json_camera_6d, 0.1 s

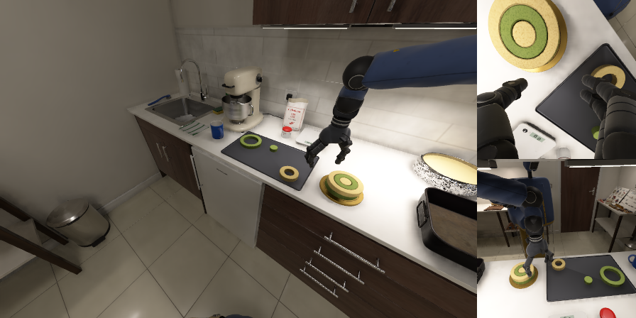R 378 9 705, 2 77 63, -100 4 -2, 101, tips 0 -66 177, 15 57 178, -15 59 178. Camera 556, 0 -77 -64
{"arm": {"position": [0.378, 0.009, 0.705], "rotation": [0.044, 0.633, -0.773, -0.999, 0.040, -0.024], "gripper": 0.101, "thumb": [0.000, -0.066, 0.177], "index": [0.015, 0.057, 0.178], "middle": [-0.015, 0.059, 0.178]}}

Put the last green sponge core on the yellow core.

{"arm": {"position": [0.343, -0.016, 0.737], "rotation": [0.046, 0.639, -0.768, -0.999, 0.038, -0.027], "gripper": 0.083, "thumb": [0.000, -0.057, 0.177], "index": [0.015, 0.045, 0.178], "middle": [-0.015, 0.047, 0.178]}}
